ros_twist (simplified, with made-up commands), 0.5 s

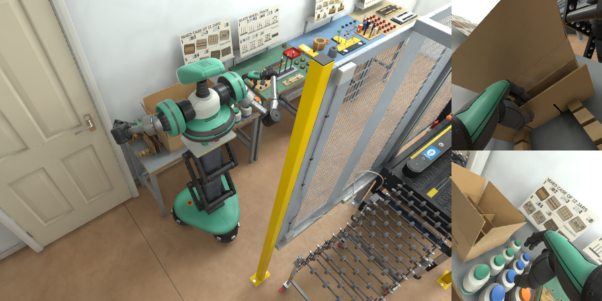R 209 -490 343, 31 15 -94, 85 39 35, 65, tips 15 7 124, 24 87 125, 6 87 125, -10 40 66, -21 39 60. L 431 244 105, 0 -23 -97, -1 97 -23, 10, tips 15 -34 124, 24 -59 125, 6 -59 125, -10 -40 66, -22 -39 59. Base. Camera -1105 673 1765, 51 -38 -78, -59 -81 1

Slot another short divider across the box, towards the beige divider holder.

right_twist: {linear: {x: 0.000, y: 0.000, z: 0.000}, angular: {x: 0.00, y: 0.00, z: 0.00}}
right_gripper: {position: 0.065}
right_thumb: {thumb_x: 0.000, thumb_y: 0.000, thumb_z: 0.000}
right_index: {index_x: 0.000, index_y: 0.000, index_z: 0.000}
right_middle: {middle_x: 0.000, middle_y: 0.000, middle_z: 0.000}
right_ring: {ring_x: 0.000, ring_y: 0.000, ring_z: 0.000}
right_little: {little_x: 0.000, little_y: 0.000, little_z: 0.000}
left_twist: {linear: {x: 0.000, y: 0.000, z: 0.000}, angular: {x: 0.00, y: 0.00, z: 0.00}}
left_gripper: {position: 0.000}
left_thumb: {thumb_x: 0.000, thumb_y: -0.006, thumb_z: 0.000}
left_index: {index_x: -0.001, index_y: 0.007, index_z: 0.002}
left_middle: {middle_x: 0.000, middle_y: 0.010, middle_z: 0.001}
left_ring: {ring_x: 0.000, ring_y: 0.000, ring_z: 0.000}
left_little: {little_x: 0.000, little_y: 0.000, little_z: 0.000}
cmd_vel: {linear: {x: 0.000, y: 0.000}, angular: {z: 0.000}}
